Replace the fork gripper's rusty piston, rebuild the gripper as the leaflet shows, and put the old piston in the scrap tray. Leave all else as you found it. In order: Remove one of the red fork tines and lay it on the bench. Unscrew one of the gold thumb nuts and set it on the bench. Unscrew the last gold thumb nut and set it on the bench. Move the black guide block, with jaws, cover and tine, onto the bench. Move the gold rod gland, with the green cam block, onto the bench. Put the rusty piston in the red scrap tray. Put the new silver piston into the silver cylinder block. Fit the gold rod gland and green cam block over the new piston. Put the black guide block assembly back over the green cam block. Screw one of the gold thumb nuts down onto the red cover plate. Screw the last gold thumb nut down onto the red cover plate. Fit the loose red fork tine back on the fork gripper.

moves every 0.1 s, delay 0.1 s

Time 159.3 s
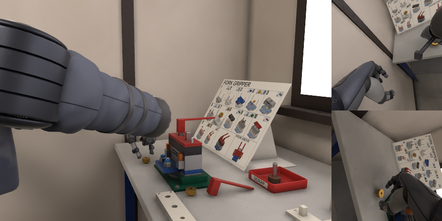C509 R483571473531591472567500574025t515519624i515574625m506544574r490541566l479539560e491528398 L412537498500600500433500426024t515480624i515426626m506457574r490460566l478461559e327526461

R501513499t500505500e502499500
R501511499i500496500e502498500
R501507500t500504500i500496500
Rt500504500i500496500
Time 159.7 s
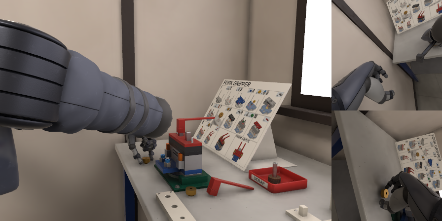C509 R483576473531591472567500574018t515524624i515570625m506544574r490541566l479539560e492528398 L412537498500600500433500426024t515480624i515426626m506457574r490460566l478461559e327526461

Ri500496500
Rt500504500i500495500
Rt500504500i500495500
Rt500504500i500495500
Rt500501500i500498500
Rt501512497i502487496m500500498r500500499l500500498
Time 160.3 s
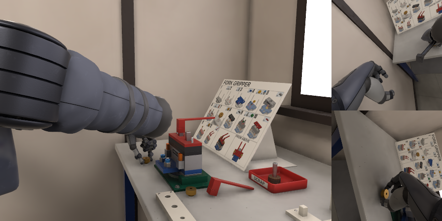C509 R483576473531591472567500574012t515528625i515566626m506544574r490541566l479539560e492528398 L412537498500600500433500426024t515480624i515426626m506457574r490460566l478461559e327527461

Rt502523492i504477491m500500497r500500497l500500497
Rt503530488i505470487m500500497l501500497
R500499499t502522492i503478492m500500497r500500497l501501497
R500493500t501514496i501486495m500500497r500500497e503491501
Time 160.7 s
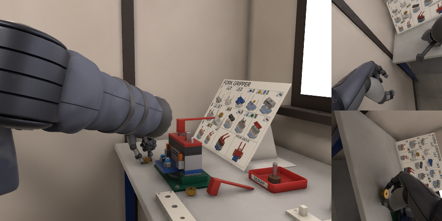C509 R483576473531591472567500574009t515530624i516564625m506544572r490540564l479539557e492528398 L412537498500600500433500426024t515480624i515426626m506457574r490460566l478461559e327527461

R501485500500501500500t501512497i501487496m500500497l500500498e504483503
R508474496500505500500t502514496i503486495m500500497r500500497l500500498e508474503
R516466491500509500500t501513496i502487496m500500497l500500498e512470501
R524461487500513500500t502515495i502486495m500500497r500501497l500501498e514468499
